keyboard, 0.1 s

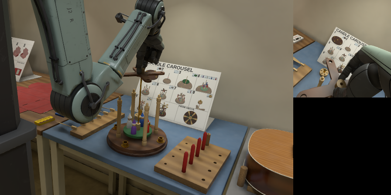R -3 211 920, -18 97 13, 39 -5 92, 7, tips 20 38 148, 21 75 150, 8 54 76, -13 52 67. Base. Camera 527, 2 34 94, 100 -7 0

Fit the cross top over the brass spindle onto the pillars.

> f2 w1 k1 q1 j1 x7
